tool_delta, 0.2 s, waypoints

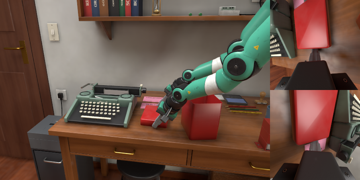R 120 471 974, -61 78 15, -76 -63 17, 0. L 90 478 799, -36 83 43, 85 48 -20, 0. Base. Camera 497, 0 36 93, 100 1 0

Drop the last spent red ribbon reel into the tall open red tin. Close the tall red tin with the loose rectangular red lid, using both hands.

R514499488500502500500 L506497486501503500501 B500500500
